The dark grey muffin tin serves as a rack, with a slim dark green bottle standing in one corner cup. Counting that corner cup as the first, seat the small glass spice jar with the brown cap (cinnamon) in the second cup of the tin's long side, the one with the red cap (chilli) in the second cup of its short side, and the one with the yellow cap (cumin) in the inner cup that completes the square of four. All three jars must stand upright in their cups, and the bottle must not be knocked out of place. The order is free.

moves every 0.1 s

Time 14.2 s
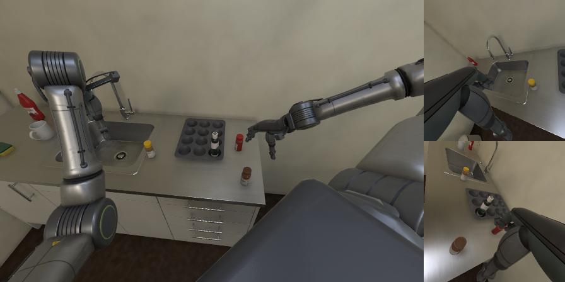C543 R555639385500600500437500578114t518487647i525624648m505625649r485625645l467623622e635533338 L413593364500600500563500422114t518513647i525376648m505376649r485375645l467377622e435602287

R501497497 L500499498
R500498496t500503501i500496501m500496500r500496500l500497501
R497499493t500507501i500493501m500493500r500493500l500495503
R492502488t500510501i500490501m500490500r500490500l500493504
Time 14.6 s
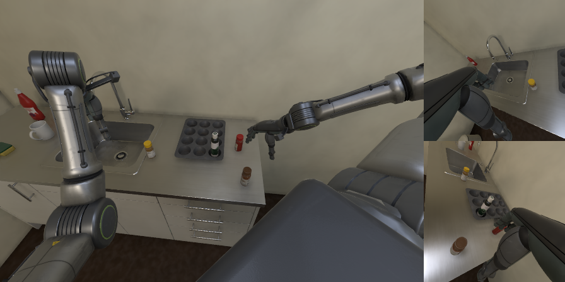C543 R555640384500600500437500578108t518493648i525618650m505619649r485620645l466619624e636536337 L413593364500600500563500422114t518513647i525376648m505376649r485375645l467377622e435602287

R488505484t500511500i500490500m500489500r500490500l500494503
R484509480t500510500i500490500m500489500r500489500l501494503
R481512478t500502500i500501500m500499500r500495500l500496502
R477514476t500515501i500493500m500495500r500495500l500496502
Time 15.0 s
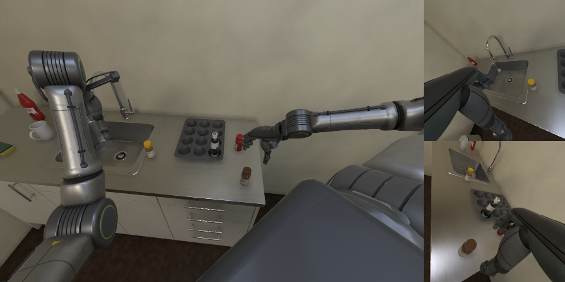C543 R549643378500600500437500578091t518502648i525611650m505610649r485609645l467611628e643559331 L413593364500600500563500422114t518513647i525376648m505376649r485375645l467377622e435602287

R478517477t500502500i500499500m500498500r500499500
R481521480t500502499i500498499m500495500r500498500
R487521486m500499500r500499500
R492519492t500512500i500494500m500496500
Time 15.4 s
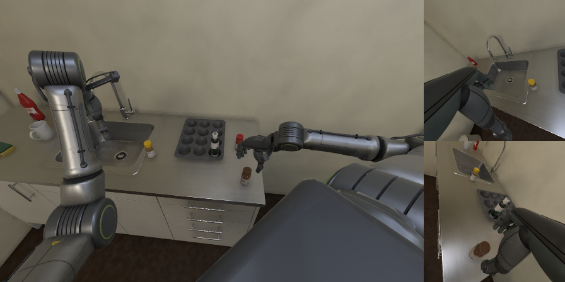C543 R543651372500600500437500578083t518506648i525608649m505606649r485607645l467608629e641588324 L413593364500600500563500422114t518513647i525376648m505376649r485375645l467377622e435602287

R497513496t500499500i500498500m500499500
R499507497t500498500
R500502498m500501500
Rm500501500
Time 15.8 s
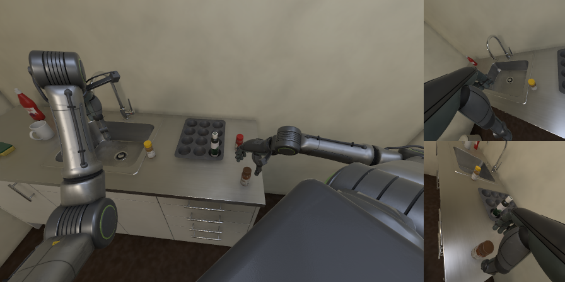C543 R542654372500600500437500578080t518507648i525605649m505605649r485607645l467608629e640596321 L413593364500600500563500422114t518513647i525376648m505376649r485375645l467377622e435602288

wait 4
R500497497
hold
hold
hold
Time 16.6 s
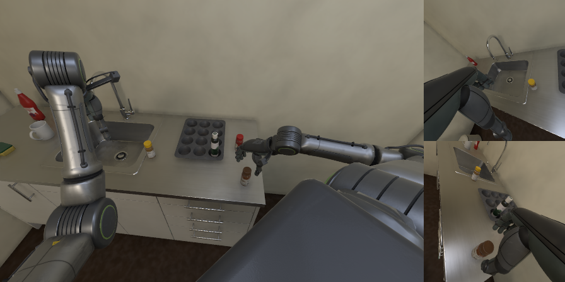C543 R542653372500600500437500578081t518506648i525605649m505605649r485607645l467608629e640596321 L413593364500600500563500422114t518513647i525376648m505376649r485375645l467377622e435602288

Rt500501500i500499500l500499500
R501502500t500504500i500496500m500496500r500496500l500495501
R502506501t500508500i500493500m500493500r500493500l500491501
R502512502t500510500i500490500m500490500r500490500l500490500
R502516501501500500500t500511500i500489500m500489500r500489500l500489500
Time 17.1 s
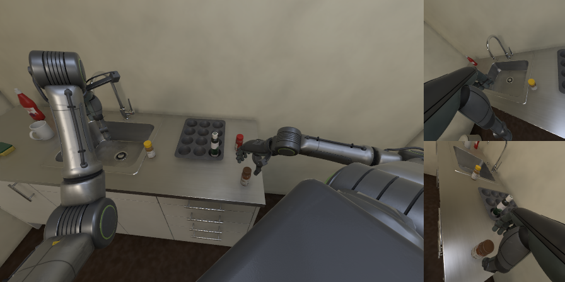C543 R543655372500600500437500578067t518513648i525598649m505599649r485600645l467599630e639598320 L413593364500600500563500422114t518513647i525376648m505376649r485375645l467377622e435602288

R501518500t500511500i500489500m500489500r500489500l500490500
R501518499t500510500i500489500m500489500r500489500l500490500
R501515498t500509500i500489500m500489500r500489500l500490500
R501511498t500509500i500490500m500489500r500489500l500496500
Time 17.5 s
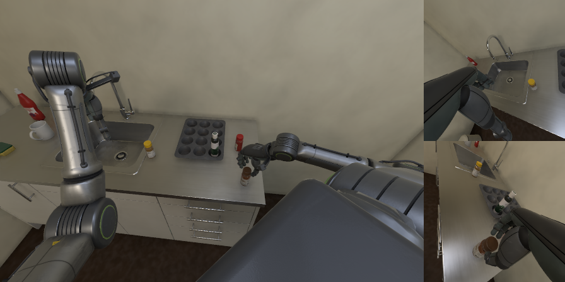C543 R543661373500600500437500578044t518524648i525586649m505587649r485588645l467587630e637606315 L413593364500600500563500422114t518513647i525376648m505376649r485375645l467377622e435602288

R500506498t500508500i500495500m500495500r500495500l500496500
Rt500499500i500499500m500499500r500496500l500497500
Rt501511497i500492498m500497499r500496500l500494500
Rt502524493i499485496m500493497
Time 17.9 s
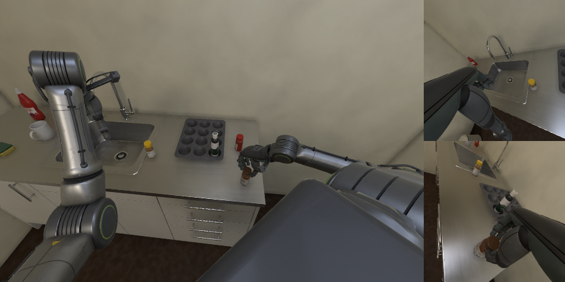C543 R543664373500600501437500578033t518529648i525581649m505580649r485578645l467581630e637608314 L413593364500600500563500422114t518513647i525376648m505376649r485375645l467377622e435602288

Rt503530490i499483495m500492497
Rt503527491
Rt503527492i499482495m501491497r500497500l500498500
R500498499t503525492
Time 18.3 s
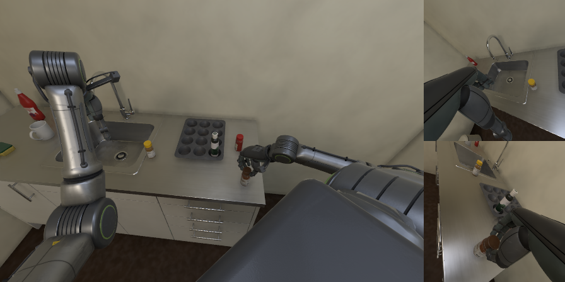C543 R543664373500600501437499578030t518532647i525581649m505579649r485576645l467578630e637608313 L413593364500600500563500422114t518513647i525376648m505376649r485375645l467377622e435602288

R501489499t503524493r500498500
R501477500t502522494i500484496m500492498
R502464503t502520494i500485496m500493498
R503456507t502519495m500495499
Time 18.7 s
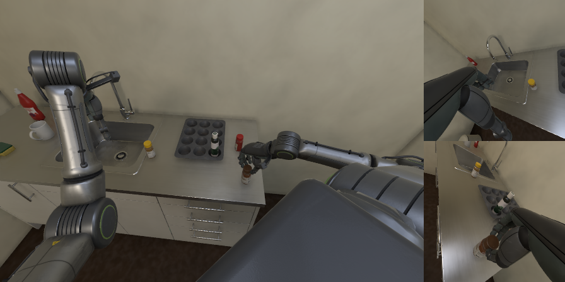C543 R544658373500600501437500578030t518531647i525581649m505578649r485574645l467576630e639600318 L413593364500600500563500422114t518513647i525376648m505376649r485375645l467377622e435602287

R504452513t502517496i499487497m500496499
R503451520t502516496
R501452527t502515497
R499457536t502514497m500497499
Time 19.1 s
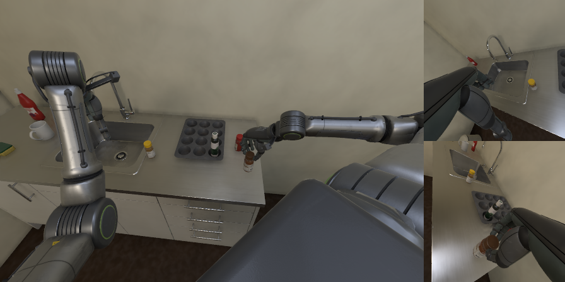C543 R545641380500600500437500578030t518531648i525581650m504578649r485574645l467576630e641570332 L413593364500600500563500422114t518513647i525376648m505376649r485375645l467377622e435602287

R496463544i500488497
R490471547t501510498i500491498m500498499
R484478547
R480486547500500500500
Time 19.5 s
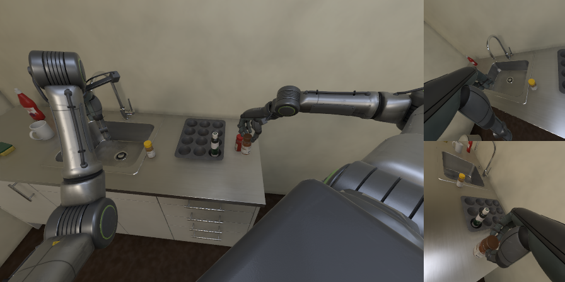C543 R542631397500600500437500578031t518530648i526581650m504578649r485574645l467576630e636566340 L413593364500600500563500422114t518513647i525376648m505376649r485375645l467377622e435602287

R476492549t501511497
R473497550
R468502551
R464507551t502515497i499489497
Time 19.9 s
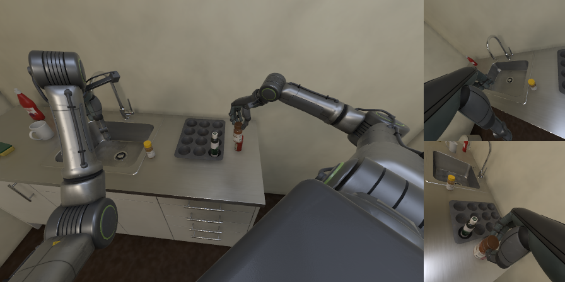C543 R533629415500600499437501578031t518530648i526581650m504578649r485574645l467576630e620590348 L413593364500600500563500422114t518513647i525376648m505376649r485375645l467377622e435602287

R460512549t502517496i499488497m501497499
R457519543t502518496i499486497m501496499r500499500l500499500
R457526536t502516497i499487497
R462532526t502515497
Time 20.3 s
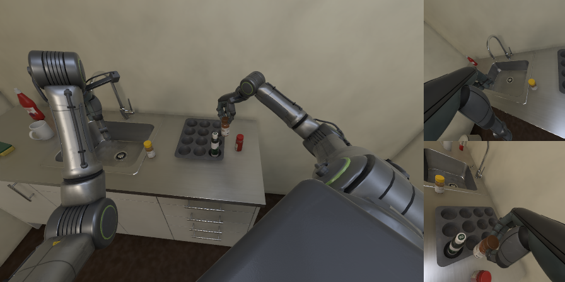C543 R521635429500600499437501577030t518531648i525581650m505578649r485573645l467576630e596607356 L413593364500600500563500422114t518513647i525376648m505376649r485375645l467377622e435602287

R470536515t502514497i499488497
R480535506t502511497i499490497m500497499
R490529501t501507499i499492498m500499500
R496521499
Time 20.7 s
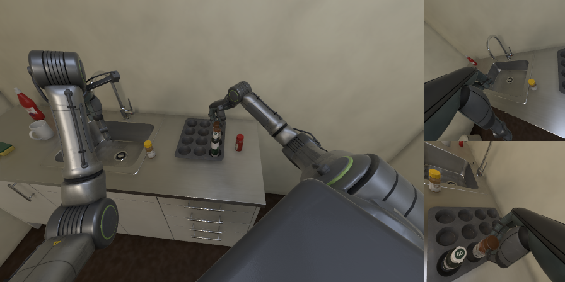C543 R510648435500600499437501577031t518530648i525580650m505578649r485573645l467575630e583617356 L413593364500600500563500422114t518513647i525376648m505376649r485375645l467377622e436602287

Rt501510498i499491498m500498500
Rt502512497m500498499
R500499499t502511497i500491498
Rt501510498i500492498
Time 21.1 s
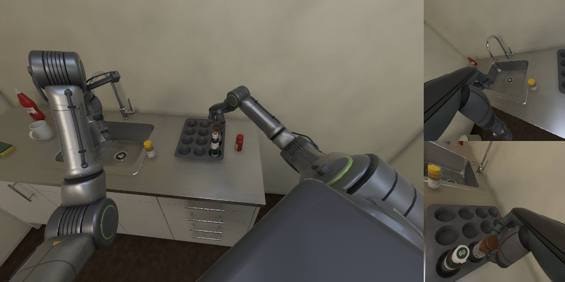C543 R510651436500600500437500578031t518530648i525581650m505578649r485573645l467575630e582619355 L413593364500600500563500422114t518513647i525376648m505376649r485375645l467377622e436602287

Rt501511498i500490498
R500499498t501513497i499489497m500498499
R500502498t501514497
R499504498t501513497
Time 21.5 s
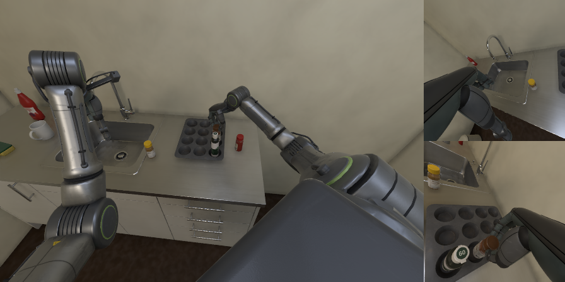C543 R510651436500600500437500578031t518530648i525580650m504577649r485573645l467575630e582619355 L413593364500600500563500422114t518513647i525376648m505376649r485375645l467377622e436602287

R498505498
R498505498
R499505498
R500505498
